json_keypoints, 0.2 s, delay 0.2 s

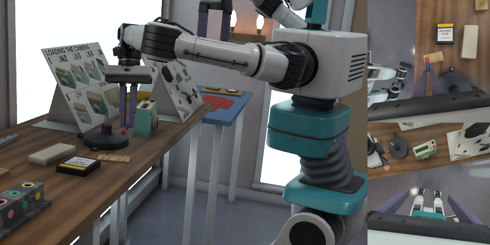R 370 44 311, 0 0 -100, 0 -100 0, 128. L 467 328 93, -19 21 -96, 88 46 -7, 13. Base. Camera -347 1300 430, 52 -82 -25, -83 -55 8
{"right": {"points": [369.8, 43.6, 431.1, 369.8, 117.6, 311.1, 369.8, -30.4, 311.1]}, "left": {"points": [489.3, 303.6, 207.9, 481.2, 335.9, 91.4, 452.2, 320.6, 93.8]}, "base": [0.0, 0.0, 0.000]}

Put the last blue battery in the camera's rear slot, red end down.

{"right": {"points": [370.0, 43.5, 431.1, 369.9, 117.6, 311.1, 370.0, -30.4, 311.0]}, "left": {"points": [516.2, 279.9, 247.1, 511.1, 276.1, 126.4, 484.4, 265.9, 131.3]}, "base": [-0.2, 0.0, 0.000]}
